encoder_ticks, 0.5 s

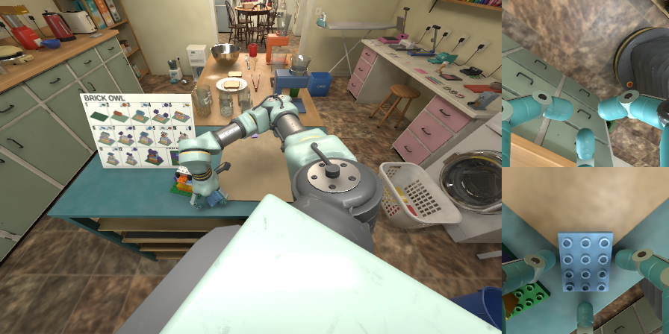R joints 70 52 -87 128 -141 105 84, 369 -226 881, -1 0 -100, -75 66 0, 66, tips 0 -41 147, 36 21 147, -36 20 147. L joints 123 79 -107 117 -122 126 -84, 361 426 1093, -1 0 -100, 21 -98 0, 27, tips 0 22 133, 18 -11 133, -18 -10 133. Torso joints 404. Base. Head -54 50. Camera 70 -61 1434, 38 -52 -77, -81 -59 0
2839,2645,1053,3505,441,3246,3003,66,0,-41,147,36,21,147,-36,20,147,3448,2949,826,3382,661,3479,1093,27,0,22,133,18,-11,133,-18,-10,133,404,0,0,2048,1435,2617

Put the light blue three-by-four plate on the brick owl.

2834,2644,1052,3503,436,3241,3004,60,0,-37,147,33,19,147,-34,19,148,3448,2949,826,3382,661,3479,1093,27,0,22,133,18,-10,133,-18,-11,132,404,0,0,2048,1435,2617
